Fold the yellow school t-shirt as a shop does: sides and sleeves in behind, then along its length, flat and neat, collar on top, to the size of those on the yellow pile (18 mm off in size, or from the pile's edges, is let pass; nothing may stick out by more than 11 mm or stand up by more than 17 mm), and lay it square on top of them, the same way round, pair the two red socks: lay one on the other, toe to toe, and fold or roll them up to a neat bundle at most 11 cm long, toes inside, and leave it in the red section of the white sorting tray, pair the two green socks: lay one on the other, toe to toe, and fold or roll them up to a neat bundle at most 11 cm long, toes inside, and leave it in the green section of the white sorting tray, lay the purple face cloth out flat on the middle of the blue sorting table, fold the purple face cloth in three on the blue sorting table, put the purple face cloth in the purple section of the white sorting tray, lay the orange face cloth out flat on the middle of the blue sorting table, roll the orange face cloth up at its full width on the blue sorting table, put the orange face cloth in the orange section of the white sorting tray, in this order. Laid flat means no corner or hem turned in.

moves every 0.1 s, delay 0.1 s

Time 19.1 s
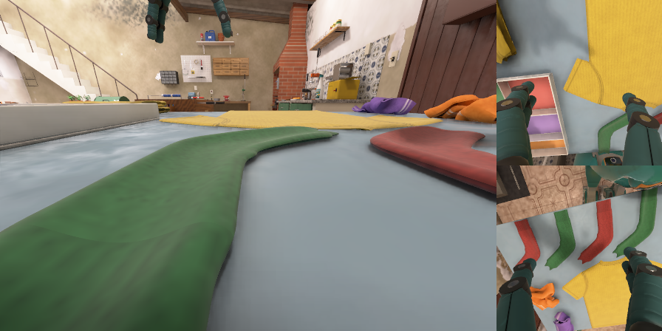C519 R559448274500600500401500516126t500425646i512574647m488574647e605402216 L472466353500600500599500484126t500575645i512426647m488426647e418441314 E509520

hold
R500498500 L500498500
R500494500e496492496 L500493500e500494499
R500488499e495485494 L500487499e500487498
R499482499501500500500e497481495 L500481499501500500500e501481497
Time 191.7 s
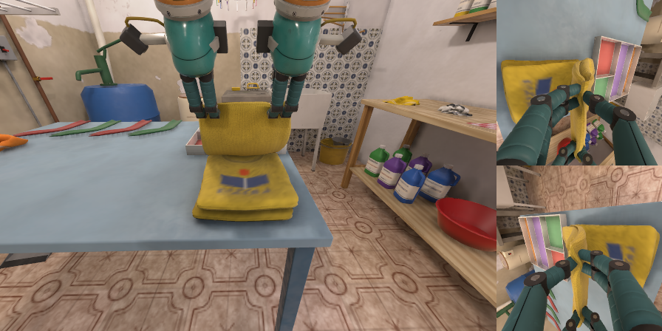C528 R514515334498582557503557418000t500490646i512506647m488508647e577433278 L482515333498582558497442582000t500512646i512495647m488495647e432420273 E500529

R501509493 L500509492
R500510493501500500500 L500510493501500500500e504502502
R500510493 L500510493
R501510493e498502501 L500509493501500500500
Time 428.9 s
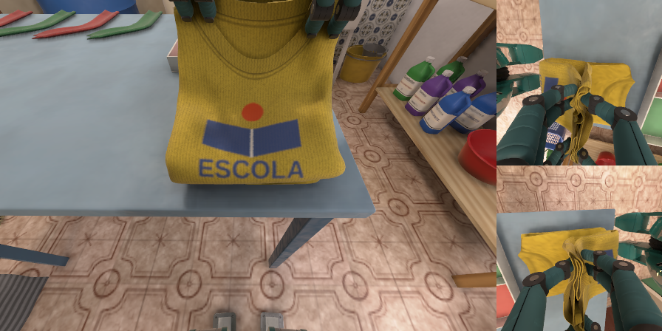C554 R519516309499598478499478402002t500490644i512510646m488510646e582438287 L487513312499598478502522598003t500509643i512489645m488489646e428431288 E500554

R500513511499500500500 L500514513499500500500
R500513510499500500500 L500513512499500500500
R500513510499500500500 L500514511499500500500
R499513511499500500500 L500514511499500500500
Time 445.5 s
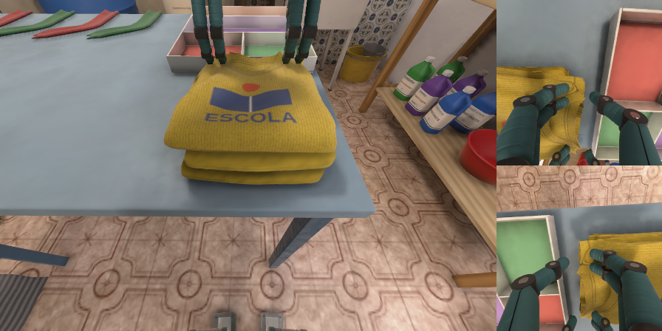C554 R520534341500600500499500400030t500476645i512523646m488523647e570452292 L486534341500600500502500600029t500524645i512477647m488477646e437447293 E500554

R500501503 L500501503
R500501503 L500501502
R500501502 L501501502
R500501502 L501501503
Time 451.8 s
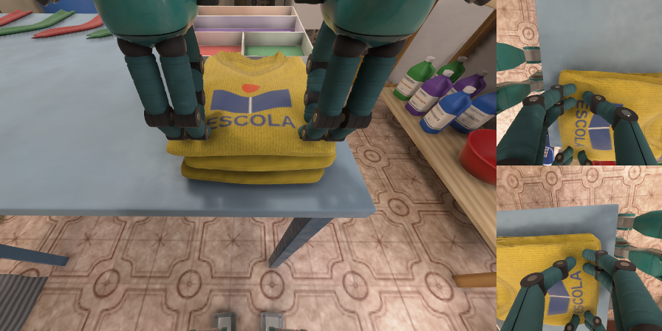C554 R519533290500600502499502400008t500487645i512512647m488512646e584438286 L484533291500600502502498600008t500513645i512488647m488488646e427427287 E500554

hold
R500502500 L500502500
R500502500
R500502500
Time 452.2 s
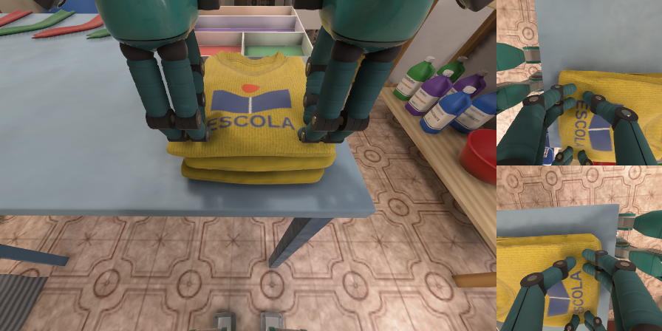C554 R519533290500600502499502400008t500487645i512512647m488512646e584439286 L484533291500600502502498600008t500513645i512488647m488488646e427428287 E500554

hold
R500502499 L500501499
R500502498 L500501498m500499501
R500502497 L500501497
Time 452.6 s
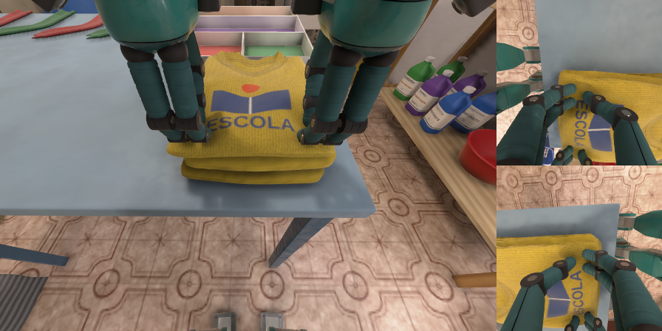C554 R519534290500600502499502400008t500487645i512512647m488512646e584439287 L484534290500600502502498600008t500513645i512488647m488488646e427428287 E500554

L500501497
R500501497 L500501498
R500501497m500501501 L500501498
R500501497 L500501498t500499500
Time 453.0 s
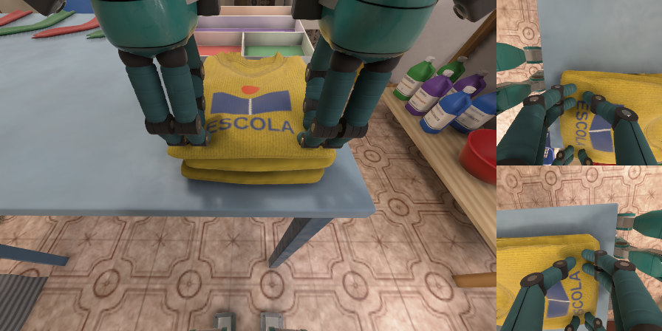C554 R519534289500600502499502400007t500487645i512511646m488511646e584439287 L484534289500600502502498600008t500513645i512488647m488488647e427428287 E500554

R500501497m500502501 L500501497
R500501497 L500501497
Ri500502501m500503501 L500501497
R500501498t500501500 L500501497
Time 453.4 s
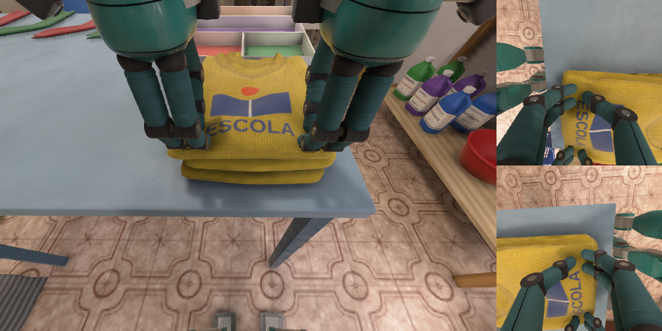C554 R519534288500600502499502400007t500487645i512511646m488511646e584439287 L484534288500600502502498600007t500513646i512489647m488488647e427428287 E500554

R500501497 Li500499500
Ri500503501m500504501 L499501499
L499501499
hold
Li500498501
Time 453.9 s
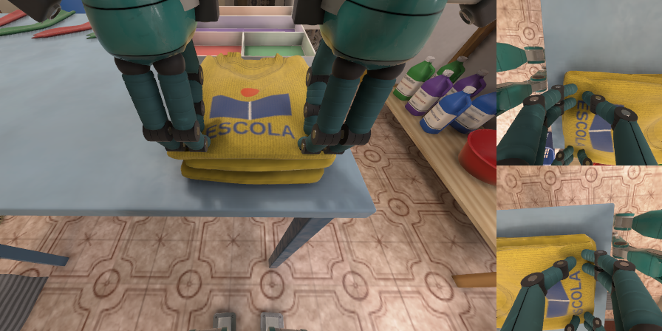C554 R519534287500600502499502400007t500487645i512512646m488512646e584439287 L484534288500600502502498600007t500513646i512489646m488488647e427428287 E500554

Ri500503501 L500501500
hold
R501500500t500497500i500505501m500505501 L500500500t500502500i500495501m500496501
R501495500499500500500i500506501 L500495500501500500500t500503500
R500489500t500493500i500509501m500509501 L500488500t500506500i500492501m500492501
R500483500t500490500i500511501m500511501 L500481501t500508500i500489500m500489500
R500479502t500494500i500505500m500506500 L500477502t500506500i500494500m500494500
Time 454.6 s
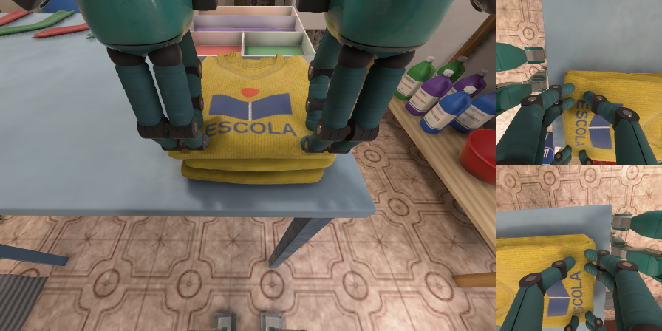C554 R519531287500600501499501400018t500483645i512518647m488518647e585437286 L484531288500600502502498600017t500517646i512483647m488483647e426424285 E500554

R500477507i500500499m500501499 L499478507t500503500i500498499m500498499
R501479512m500498499 L497480512i500501500
R503481516t500501500 L497482518
R505483520t500495500i500505500m500505500 L496484522t500505500i500496500m500495500
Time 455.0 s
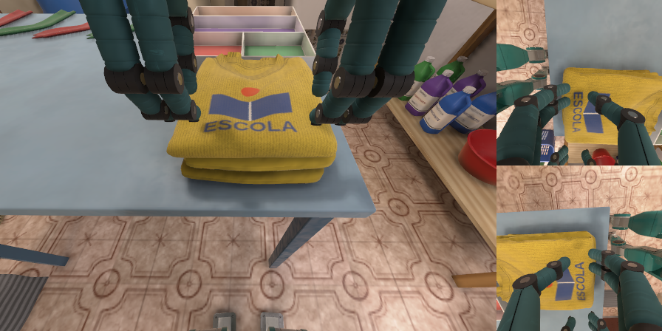C554 R519522290500600502499502400026t500478645i512521647m488521647e587432283 L484521291500600503502497600025t500521646i512479647m488480647e422421283 E500554

R506486522m500505500 L495487522t500506500i500495500
R506489523 L494490521m500495500
R507490523e502496497 L494492521
R508491524 L494491522
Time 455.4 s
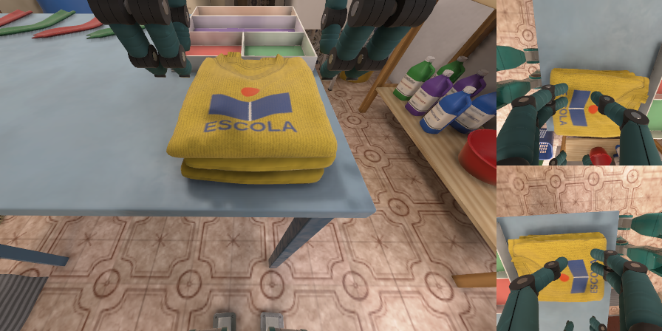C554 R522516300500600501499501400035t500474645i512525647m488526647e590430282 L481516301500600502502498600035t500527646i512475647m488475647e419421282 E500554

R509492524 L493491523
R510494523 L491493524
R509495521 L491495521
R507497518 L492497517e498500500
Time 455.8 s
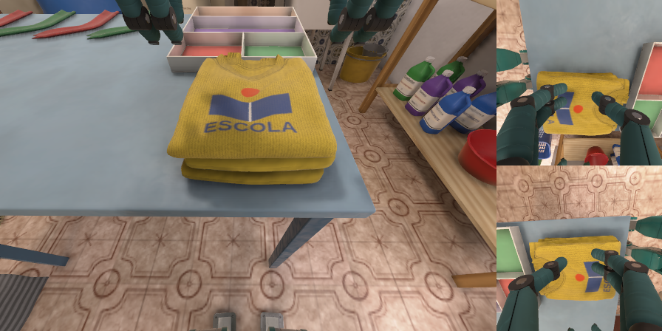C554 R525513309500600501499501400035t500473645i512526647m488526647e591431281 L479513309500600502502498600036t500527646i512474647m488474647e417422282 E500554

R506499513 L493499513
R505500509 L495500509
R503499505 L497500505
hold
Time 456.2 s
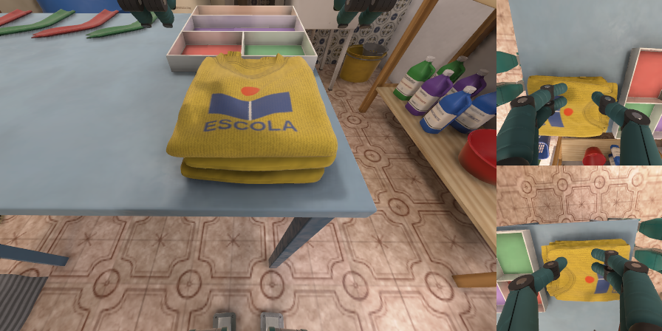C554 R528512315500600501499501400036t500473645i512526647m488526647e592431281 L476512316500600502501498600036t500527646i512474647m488474647e416422282 E500554

hold
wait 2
Rt500501500i500499500m500499500 L501500500t500499500i500501500m500501500
R498501504t500502500i500498500m500498500 L503501504t500497499i500502499m500502499
R495503509t500506499i500495499m500496499 L507502509t500494498i500505499m500504499
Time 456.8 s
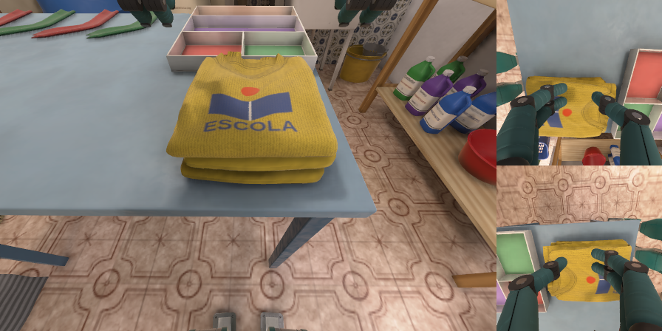C554 R528512315500600502499502400035t500474645i512526647m488526647e591432282 L476512316500600503501497600035t500527646i512475647m488474647e417422282 E500554

R492506515t500502500i500498500m500499500 L509505514t500498500i500502500m500501500
R491508520t500499500i500501500 L510507518t500497500i500503500m500503500
R491510521501500500500i500501500 L511509520t500502501i500499501m500500501
R492512519i500501500 L511511520
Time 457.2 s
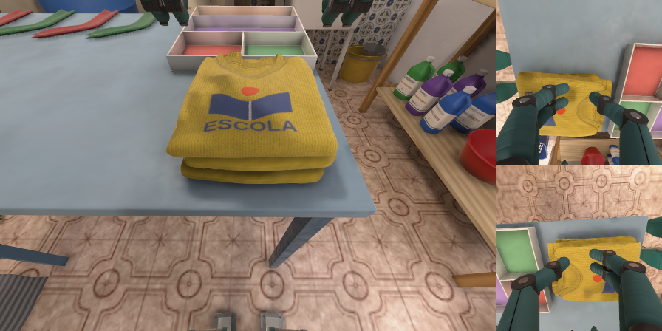C554 R525515322500600501499501400031t500476645i512524647m488524646e586435285 L480514322500600502502498600028t500523645i512478646m488477646e422427286 E500554

R494512517 L510511519501500499500i500498500
R495512517501500500500 L507512518
R495513517 L505513517
R496515516 L504515515
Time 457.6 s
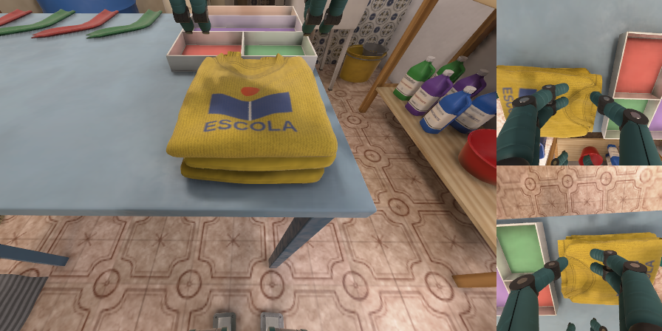C554 R522520330500600502499502400032t500475645i512524646m488524646e580440288 L483519330500600503501497600031t500525645i512476647m488476647e428433289 E500554

R498514513 L504515513
R499513510 L504514510
R499511507 L503511507
R499508506 L501508504
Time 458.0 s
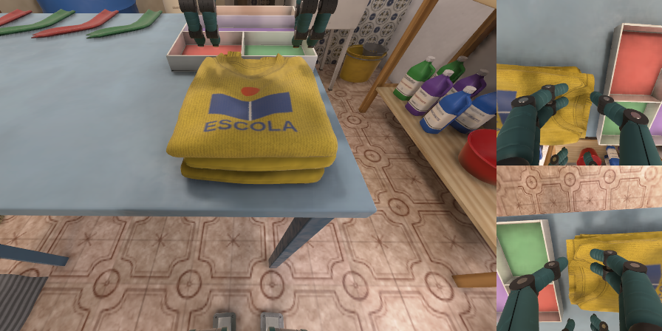C554 R521526335500600502499502400032t500475645i512524646m488524646e577444290 L485525335500600503502497600032t500525645i512476647m488476647e431438291 E500554

R499505503
hold
hold
hold
